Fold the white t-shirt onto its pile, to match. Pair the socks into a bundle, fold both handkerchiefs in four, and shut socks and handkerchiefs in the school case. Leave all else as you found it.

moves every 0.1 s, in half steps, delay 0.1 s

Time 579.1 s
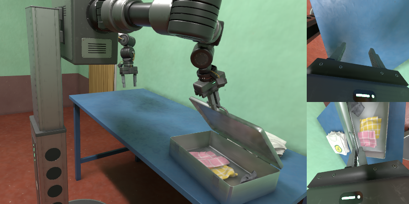C517 R563564455540589521421545458008e521491382 L467590622512598483582500557070e412493660

R497508497499502503500
R491516492
R486522490499502503500
R484526489
R482528489499500503500
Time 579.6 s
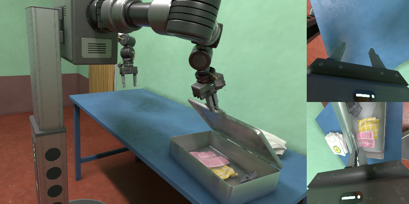C517 R561567454539590520420544458008e520491381 L467590622512598483582500557070e412493660

R481530487
R479532488499500503500
R477536487
R477538487499502503500
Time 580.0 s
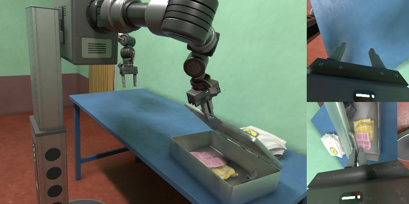C517 R557573451538590520420543458008e518492380 L467590622512598483582500557070e412493660

R477540487
R479540488499500503500
R479542488499500504500
R480544490499500504500
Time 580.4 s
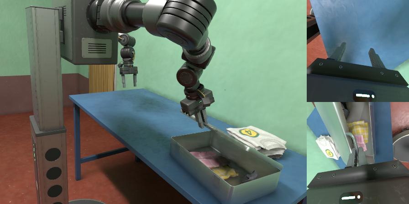C517 R552582448537591519419541457008e516492379 L467590622512598483582500557070e412493660

R482544489
R482544489499502503500
R484544490497502505500
R485544492
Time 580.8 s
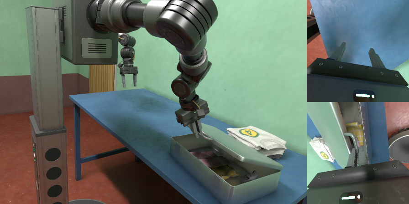C517 R547593446535592517418539457008e518494380 L467590622512598483582500557070e412493660

R487542494499500503500
R490540495499500503500
R492536494
R492534496499500503500
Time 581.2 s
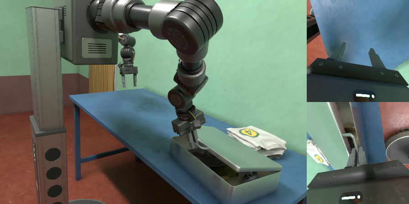C517 R545601445533593517418537456008e521495382 L467590622512598483582500557070e412493660

R493530498
R495528497499502504500
R496522499
R497512499
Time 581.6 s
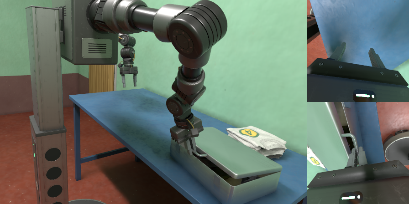C517 R544607444532594516417535456008e524498385 L467590622512598483582500557070e412493660

hold
hold
hold
R497504499503500501500
R496508499
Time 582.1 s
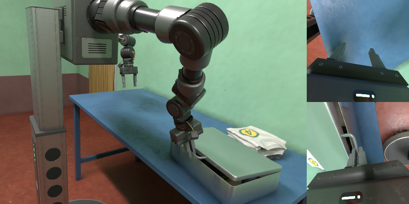C517 R544609444531594516417535456008e525498386 L467590622512598483582500557070e412493660

R496510499
R496510499501502502500
R497510499e499510503
R497508499e497508499
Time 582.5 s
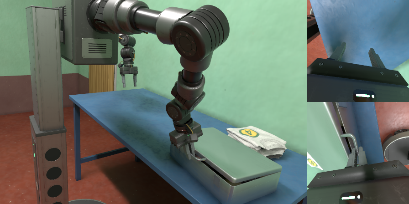C517 R543611444531594516417535457008e526499386 L467590622512598483582500557070e412493660

R497508499e501506502
R498506501e504504505
R498506501e503502501
R498506501e500504500
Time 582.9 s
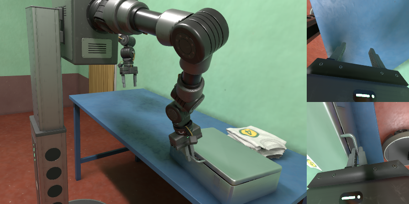C517 R543613444531594516417535457008e526501387 L467590622512598483582500557070e412493660

R498506501
R498504501501502502500
R498504501
R500498500
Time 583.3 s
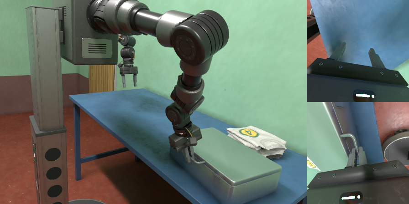C517 R543614444530594516417534457008e526502387 L467590622512598483582500557070e412493660

hold
hold
R500500500
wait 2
R500500500500500500506
hold
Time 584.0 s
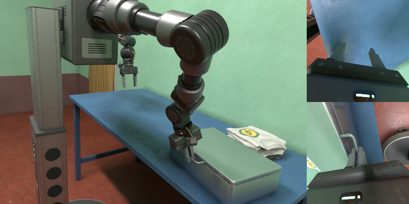C517 R543614444530594516417534457008e526502387 L467590622512598483582500557070e412493660

hold
hold
R500500500500500500507
hold
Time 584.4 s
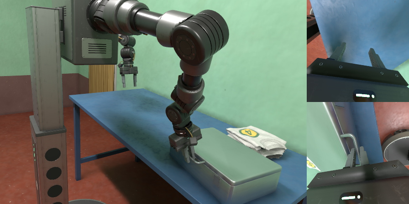C517 R543614444530594516417534457014e526502387 L467590622512598483582500557070e412493660

hold
R497496499
R495490497
R492482496
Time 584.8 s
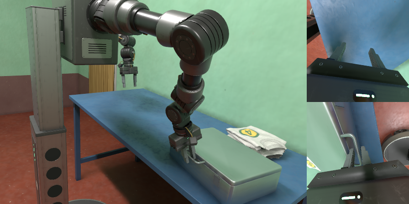C517 R543614444530594516417534456021e526502387 L467590622512598483582500557070e412493660

R490476495
R488472496
R489470493
R492468496
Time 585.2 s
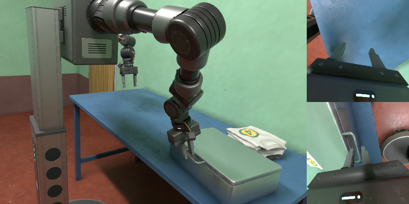C517 R541609443530594516417534456021e523499384 L467590622512598483582500557070e412493660

R495466497500500500504
R500466500 L500498500
R504466501500500500511 L500496500500500500505
R509464501 L498494501
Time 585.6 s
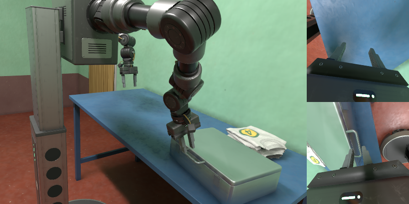C517 R540601442530594516417534456031e519495381 L467590622512598483582500557070e412493660

R513462502499500503509 L496494501
R516458505 L496492501
R519458506501498502510 L496488501500500500503
R521456508 L496486499
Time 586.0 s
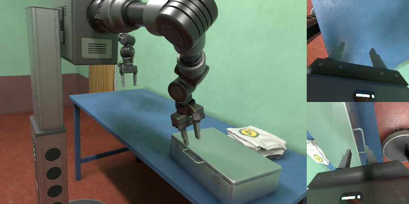C517 R543593443529594516417533456047e516492379 L466589622512598483582500557078e411492660

R521456508498500501509 L496484499500500500504
R521456506 L494482500
R521458508500500500509 L494482502498500501505
R520460508 L492480503
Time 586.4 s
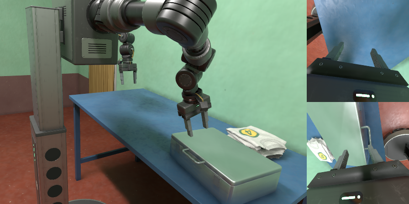C517 R548583445529594516417533456066e516491378 L465585622512598483582500557087e410490661

R518460509500500500510 L492478501500500500505
R518460511 L492478501
R518460511500500500510 L492478501500500500505
R521460512 L490474501
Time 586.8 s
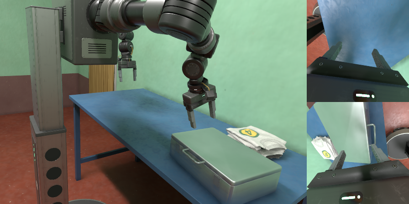C517 R552575447529594516417533456086e517490379 L464581622512598483582500558097e407488661

R521460512500500500510 L490472501500500500507
R521460512 L491472503
R521462512499500498511 L491472503500500500506
R523462513 L490472501
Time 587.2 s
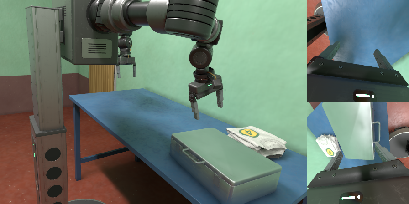C517 R556566449529594517417533456106e519490380 L462575623512598483582500558109e404484662

R519466513502500499500 L492474501
R511480509 L496484499
hold
L498500501
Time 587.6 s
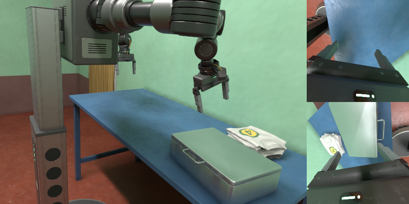C517 R559560451530594517417534456110e521489382 L460570623512598483582500558110e401482662

hold
hold
R500498500
hold
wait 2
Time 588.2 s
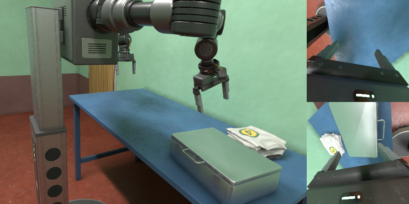C517 R559560451530594517417534456110e522489382 L460570623512598483582500558110e401482662

hold
hold
hold
hold
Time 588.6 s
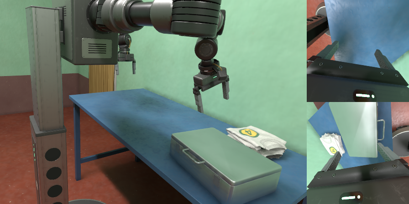C517 R559560451530594517417534456110e522489382 L460570623512598483582500558110e401482662

hold
hold
hold
hold
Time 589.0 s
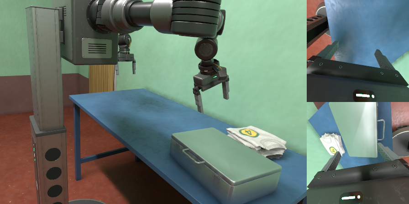C517 R559560451530594517417534456110e522489382 L460570623512598483582500558110e401482662

done
